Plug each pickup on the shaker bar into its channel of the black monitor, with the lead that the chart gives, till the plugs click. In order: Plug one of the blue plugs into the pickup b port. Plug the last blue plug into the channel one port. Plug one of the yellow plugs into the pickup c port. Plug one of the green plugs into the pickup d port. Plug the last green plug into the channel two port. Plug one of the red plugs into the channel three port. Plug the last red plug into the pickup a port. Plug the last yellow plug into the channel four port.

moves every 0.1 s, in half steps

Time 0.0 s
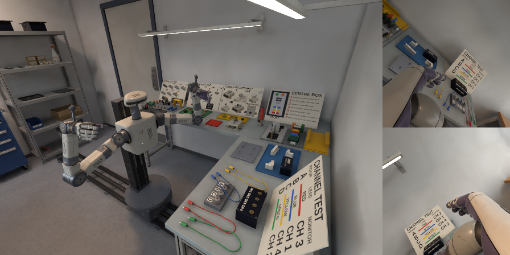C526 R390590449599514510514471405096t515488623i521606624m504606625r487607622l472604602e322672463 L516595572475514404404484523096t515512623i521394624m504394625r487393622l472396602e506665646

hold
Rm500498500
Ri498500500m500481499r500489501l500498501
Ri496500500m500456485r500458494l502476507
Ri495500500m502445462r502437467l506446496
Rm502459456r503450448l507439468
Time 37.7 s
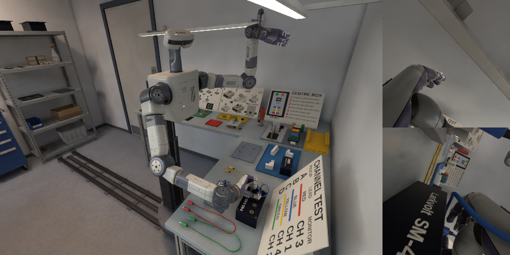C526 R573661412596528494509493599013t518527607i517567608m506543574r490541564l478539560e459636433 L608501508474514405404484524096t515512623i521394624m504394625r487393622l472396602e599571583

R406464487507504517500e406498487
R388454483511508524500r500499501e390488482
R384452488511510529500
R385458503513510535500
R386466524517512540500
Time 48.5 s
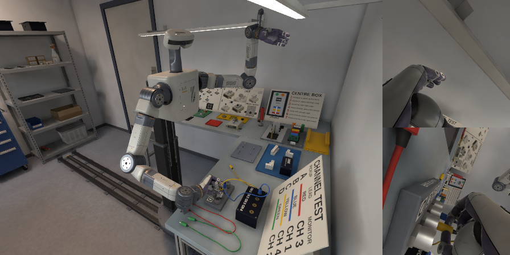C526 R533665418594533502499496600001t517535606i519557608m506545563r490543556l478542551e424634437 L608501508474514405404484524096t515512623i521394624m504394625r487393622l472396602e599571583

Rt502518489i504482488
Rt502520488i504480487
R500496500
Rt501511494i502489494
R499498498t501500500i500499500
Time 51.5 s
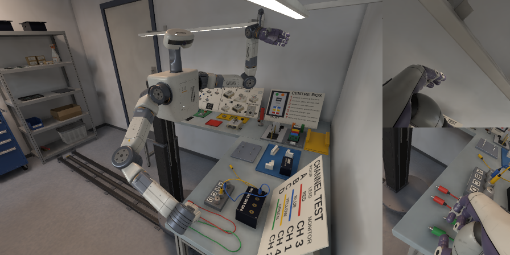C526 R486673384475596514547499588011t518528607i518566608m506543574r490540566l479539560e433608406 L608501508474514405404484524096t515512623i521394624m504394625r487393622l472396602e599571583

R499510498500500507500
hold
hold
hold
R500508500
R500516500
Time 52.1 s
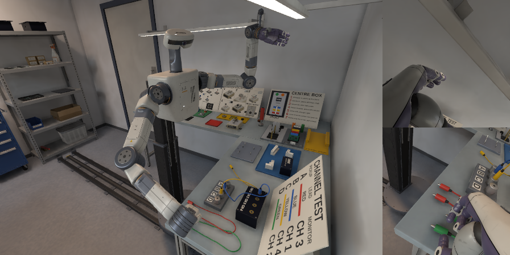C526 R486675383472595515547500588011t518528607i518566608m506543574r490540566l479539560e435609406 L608501508474514405404484524096t515512623i521394624m504394625r487393622l472396602e599571583

R500524500499500498500
R499530498
R495530494500496500500
R493526488500492500500
R495518486500490500500
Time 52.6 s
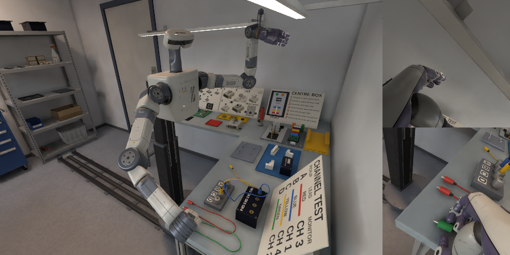C526 R485682382472595514545500589011t518528607i518566608m506543574r490540566l479539560e439611407 L608501508474514405404484524096t515512623i521394624m504394625r487393622l472396602e599571583

R497512490
R498506494500496500500
hold
hold
Rt499498501
hold
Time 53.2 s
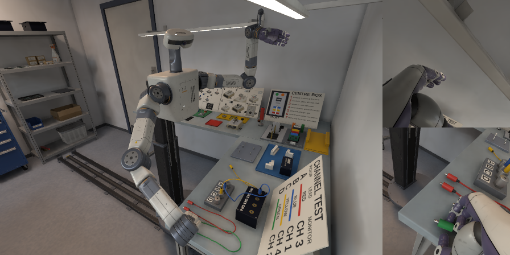C526 R485683381472595513542500591010t518530606i518566607m506543574r490540566l479539560e441611407 L608501509474514405404484524096t515512623i521394624m504394625r487393622l472396602e599571583

R500504500t499503501i500495501
R500504503500498500500
R501506504t499504500
R500506503500498500500i501495500
Ri501495500
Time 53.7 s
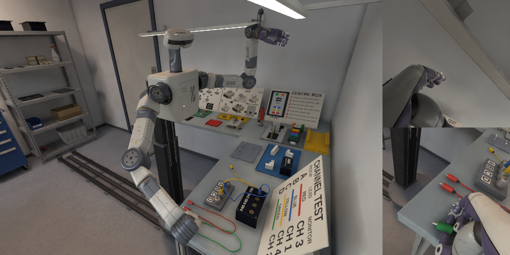C526 R485683381473595512541500591004t518533606i518561608m506543574r490540566l479539560e441611407 L608501509474514405404484524096t515512623i521394624m504394625r487393622l472396602e599571583

Rt500498500i501495500
Rt500500499i500499499m500501499
Rt500504498i500496497m500500497r500500498l500501498
Rt501509496i501494496r500500497l501500497
Rm500500497l501501497
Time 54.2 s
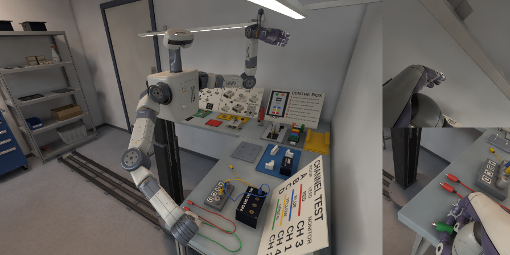C526 R485683381472595512540500591002t518534605i519558607m506543572r490540564l479539558e441611407 L608501508474514405404484524096t515512623i521394624m504394625r487393622l472396602e599571583

Rt501508497i502492497m500500497r500500497l501501497
Ri501492497m500500497r500500497
Rm500500497l500500498
R498498501t501511495i501489495m500500497r500500497l500500498
R500488500499500498500t501512494i502488494m500500497l500500498
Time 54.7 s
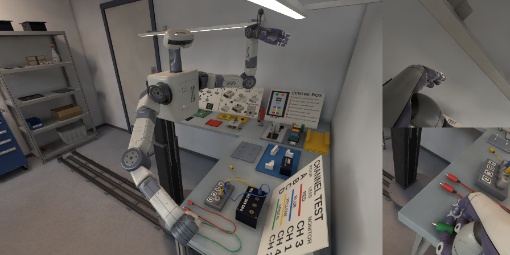C526 R485683381472595512540500591001t518535605i518558607m506543567r491540560l479540554e441611407 L608501509474514405404484524096t515512623i521394624m504394625r487393622l472396602e599571583

R500470500498498494500m500500497r499501497l500501498
R501446502497498482500t501508497i502492497m500500497l500501498
R505428506496496471500t500506498i501494498m500501498
R510422510495494459500t501508497i502492496m500501498r500501499l500501499
R517426517493492453500t501509496i501490495m500501499
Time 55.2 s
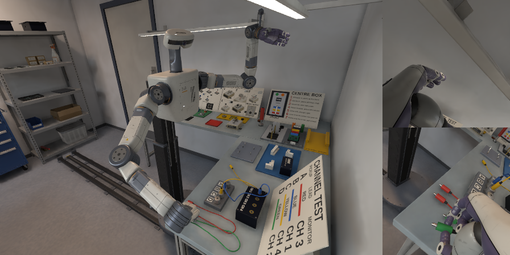C526 R487670382489599508537496593002t518534606i519558608m506544563r490541557l478541552e428606406 L608501508474514405404484524096t515512623i521394624m504394625r487393622l472396602e599571583

R525434521492490449500t502511495i502489494r500501499
R532444526494490448500t502512494i502488493r500501499
R539456533494490448500t502514493i503487492e451494518
R547468540494490448500
R554476547494490448500
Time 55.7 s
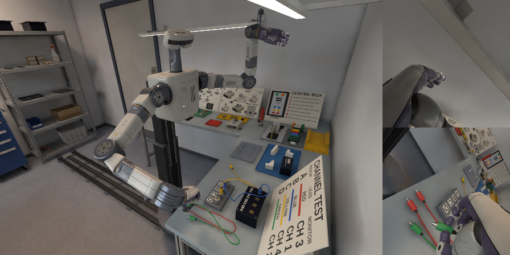C526 R495658388528596502527490596001t518535606i518557608m506545563r490543556l478542551e414601409 L608501508474514405404484524096t515512623i521394624m504394625r487393622l472396602e599571583

R561482552494492448500
R563490555492492449500
R565496554491490447500
R565500554492490446500t501512493i502488493
R563506548494490448500t501511494i502490494
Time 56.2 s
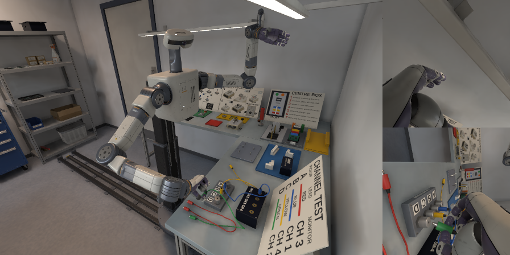C526 R514654402570572500513488598001t518535606i520557608m506545563r490543556l478542551e412611418 L608501508474514405404484524096t515512623i521394624m504394625r487393622l472396602e599571583

R558516542492492449500t501507497i500493496r500501499l500500499
R551526535492492449500t502506497i496495497
R538534522493492453500i499494497r500501500
R528534511494492462500
R519526506495494474500
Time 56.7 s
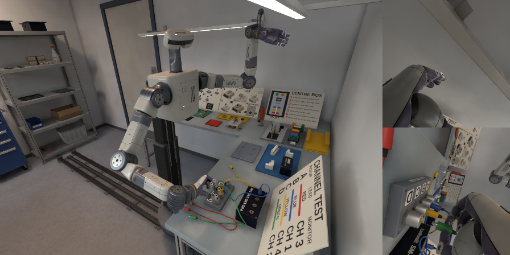C526 R526658409592539502501492600002t518534606i518557608m506545563r490544555l478542550e419626429 L608501508474514405404484524096t515512623i521394624m504394625r487393622l472396602e599571583

R511516504497498485500
R504506502
R500502500499500498500
hold
hold
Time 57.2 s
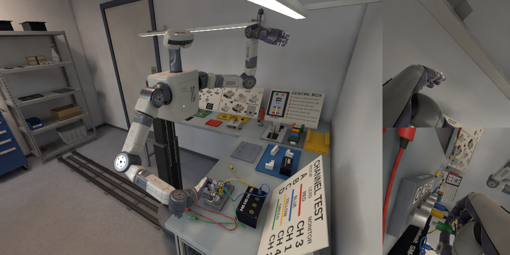C526 R528660409595532502500493600002t519534606i518557608m506545563r490544556l478542550e421629431 L608501508474514405404484524096t515512623i521394624m504394625r487393622l472396602e599571583

hold
hold
hold
hold
hold
